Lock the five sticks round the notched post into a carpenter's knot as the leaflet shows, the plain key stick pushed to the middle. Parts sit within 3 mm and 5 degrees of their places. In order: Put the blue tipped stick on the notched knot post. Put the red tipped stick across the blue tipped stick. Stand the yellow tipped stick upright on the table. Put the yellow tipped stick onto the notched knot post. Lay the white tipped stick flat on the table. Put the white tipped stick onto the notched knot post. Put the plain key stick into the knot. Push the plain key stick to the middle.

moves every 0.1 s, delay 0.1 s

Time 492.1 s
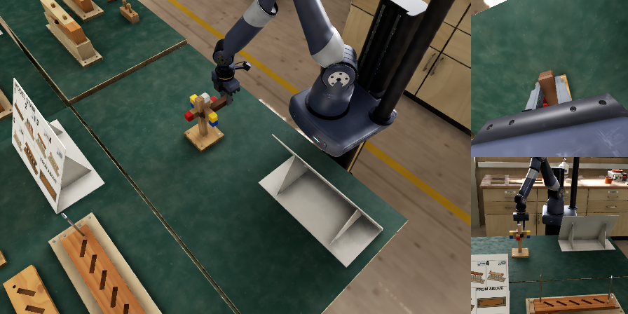C556 R490746483500600500565500424025e532614476

R497500496
R497500497
R498500498
R499500498
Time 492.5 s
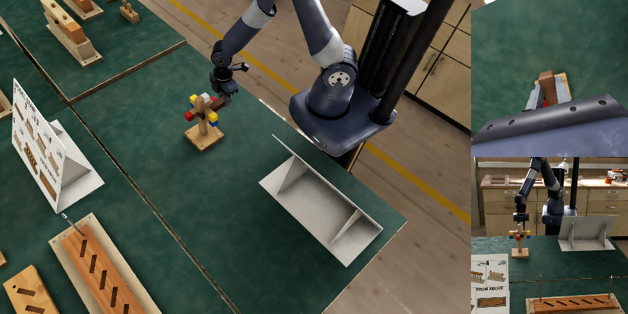C556 R488746481500600500565500424025e532615475

hold
hold
R500500500
hold
R500500500500499500514
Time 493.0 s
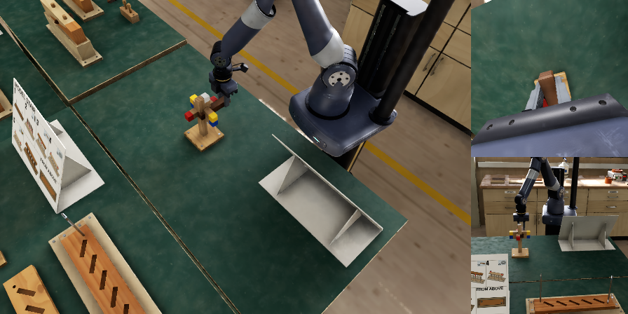C556 R488746481500600500565500424025e531615475

R500500500500500500513
hold
hold
R501499501
R503499502
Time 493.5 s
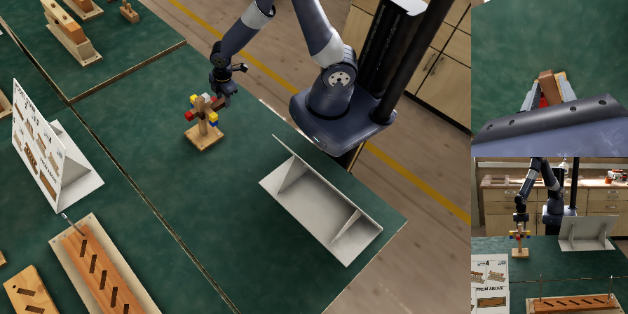C556 R488746481500600500565500424038e531615475

R504499503
R506499505
R508498506
R510498508
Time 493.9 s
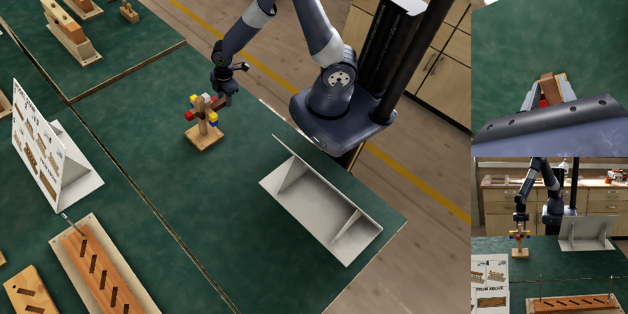C556 R489746482500600500565500424038e532614475

R511498509
R510498508
R509498507
R507499505
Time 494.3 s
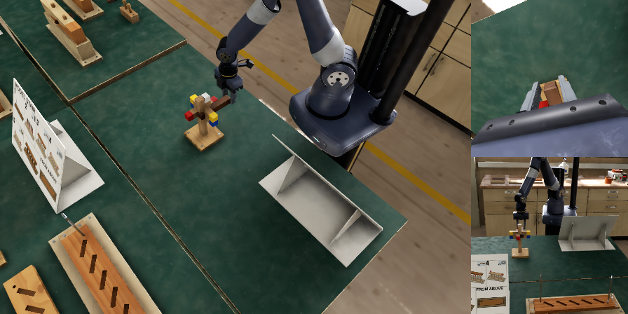C556 R493745486500600499565500424038e535613477

R505499504
hold
hold
R500500500500500500462
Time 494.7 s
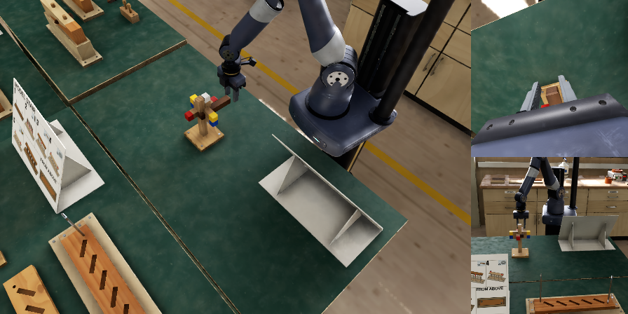C556 R495744487500600500565500424038e536612478

hold
hold
hold
hold
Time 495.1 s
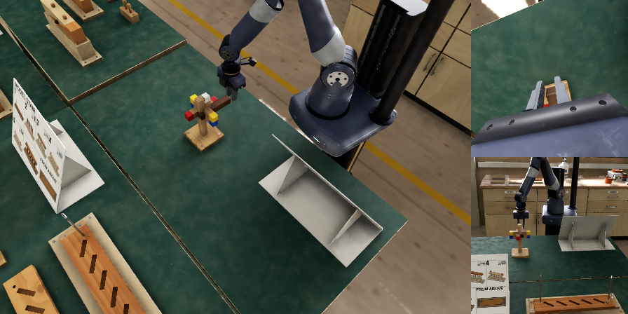C556 R495744487500600500565500424019e536612478

hold
hold
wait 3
R500499499
R498499498
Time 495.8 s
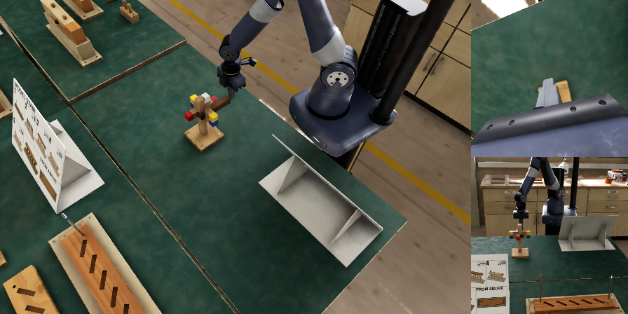C556 R495744487500600500565500424000e536612478

R497500498
R498500498
R498499497
R496499496
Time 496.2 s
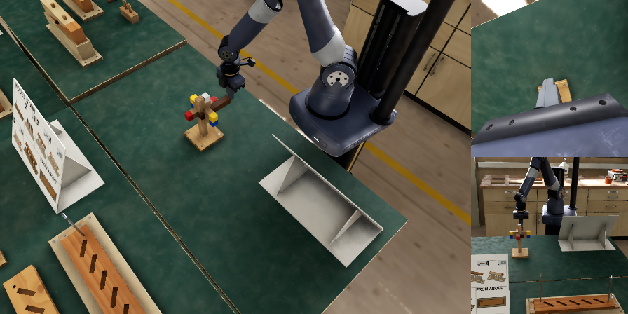C556 R494744487500600500565500424000e535612478

R495500496
R496500497
R496500497
R495500496
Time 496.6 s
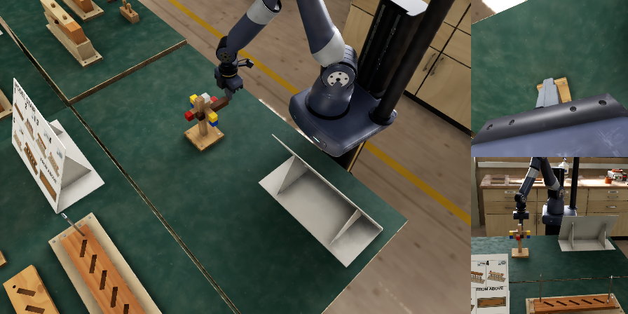C556 R493744485500600500564500424000e535613477

R496500495
R496500495
R495500496
R495500496
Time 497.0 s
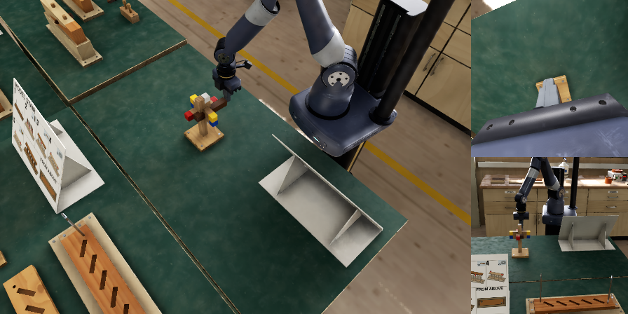C556 R491744483500600500565500424000e534613476

R496500496
R496500496
R497500497
R497499497
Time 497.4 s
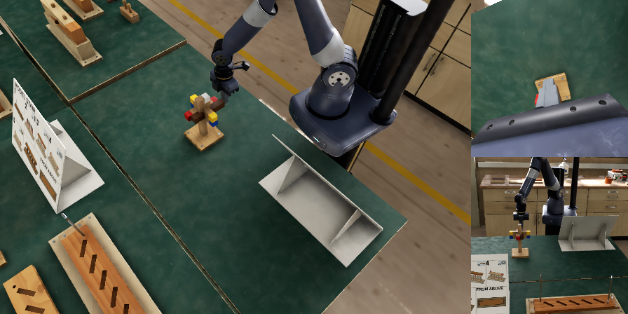C556 R489745482500600500565500424000e533614475

R496499497
R497499498
R498500498
R499500498
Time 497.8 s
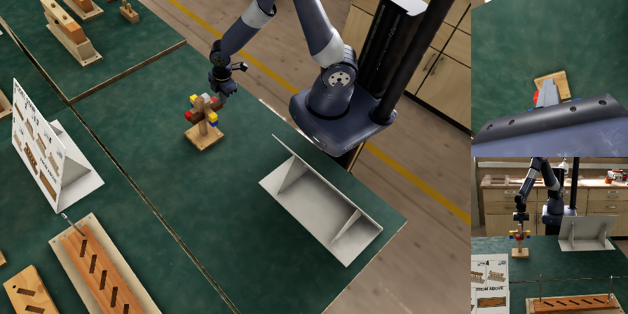C556 R487744480500600500565500424000e532614474

hold
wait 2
R500499500
R499499499
hold
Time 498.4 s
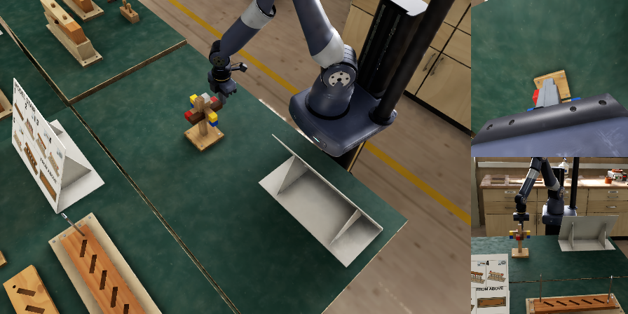C556 R487744480500600500565500424000e532614474

hold
R501500500
hold
hold
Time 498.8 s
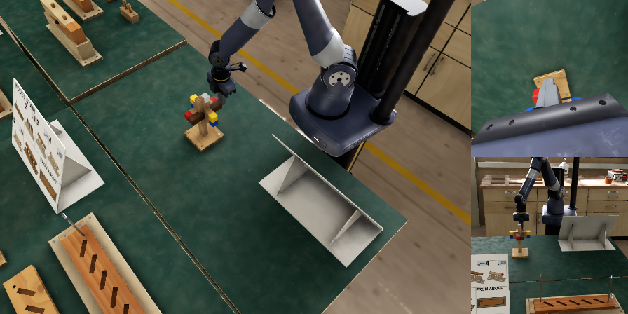C556 R486744480500600500565500424000e532614474

hold
R502498502
R504495504
R506491505
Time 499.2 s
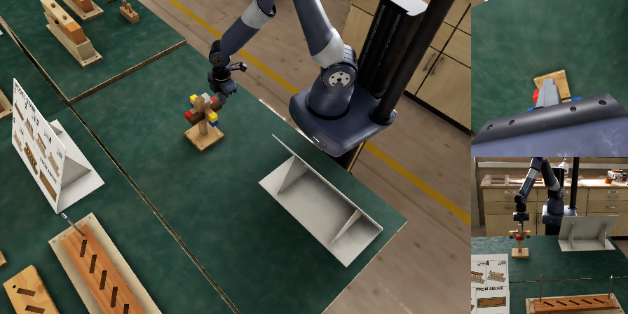C556 R487744480500600500565500424000e532614474

R506488504499500502525
R504484503497500503500
R502480501496500504540
R501478500496500505540
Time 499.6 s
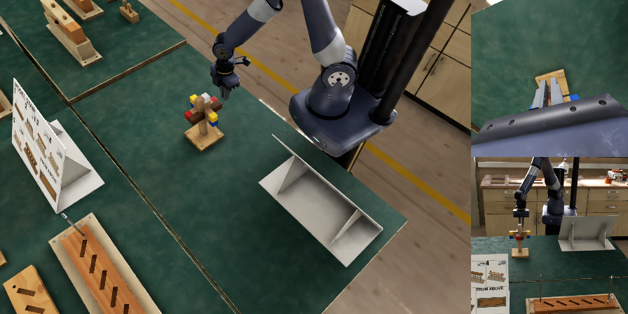C556 R489738482497600497565500424013e538611475

R499477499495500506540
R498477498494499506540
R498477498495500506540
R498477498495500506540
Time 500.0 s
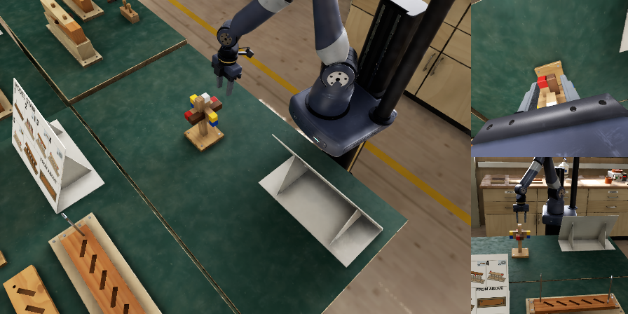C556 R488728481488599489565500424049e547606475

R498477498495500506540
R498479499495500505540
R498482499496500505539
R498487499497500504500
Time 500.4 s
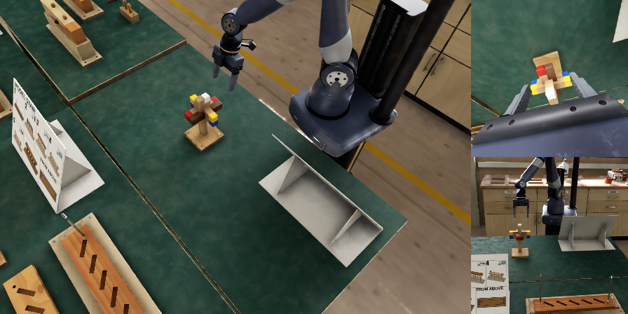C556 R487719480479596482565500424085e556603475

R500491499497500502500
R500495499
hold
hold
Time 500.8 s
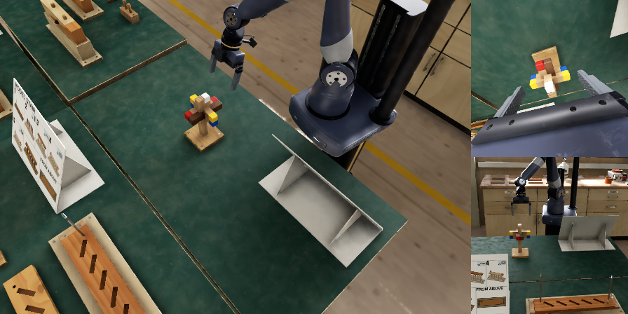C556 R487715480477595479565499424110e560601474

hold
hold
hold
hold
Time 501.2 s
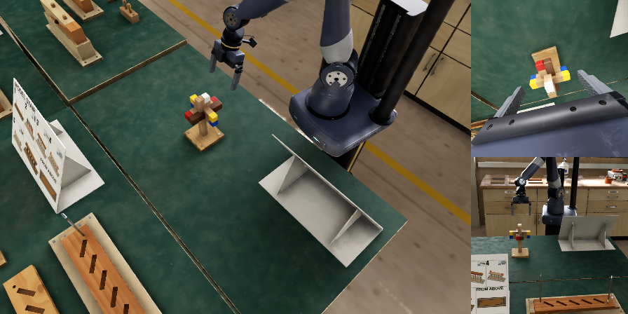C556 R487715480477595479565499424110e559602474

hold
hold
hold
hold
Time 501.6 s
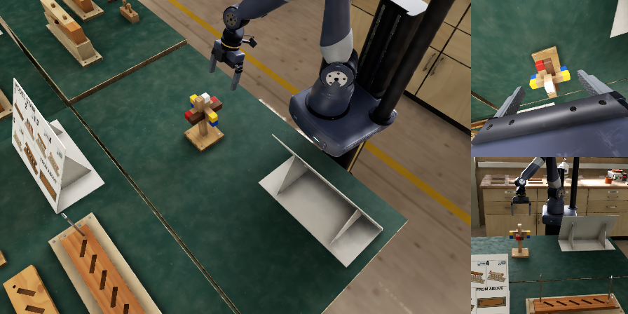C556 R487715480477595479565499424110e559602474

done
